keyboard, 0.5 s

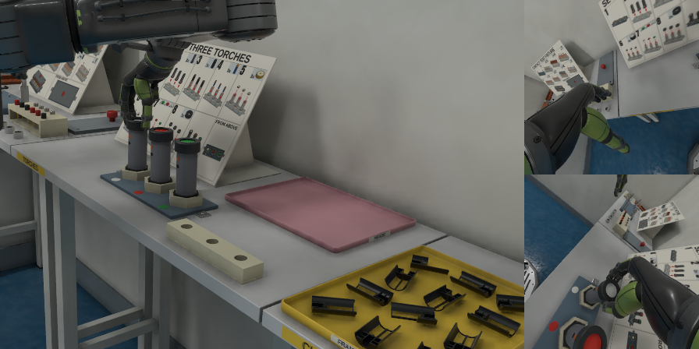R -234 294 1219, 0 100 0, -64 0 77, 40, tips 15 19 124, 24 74 125, 6 76 125, -10 40 58, -21 40 53. L -551 241 1318, 1 100 0, -46 0 -89, 96, tips 15 12 123, 21 -106 124, 4 -106 125, -13 -107 122, -28 -104 102. Base. Camera 422, 2 31 95, 100 -7 0

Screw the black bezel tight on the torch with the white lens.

R> a1 f1 s1 e37 x15 ring 0 1 -1 little 0 1 -1
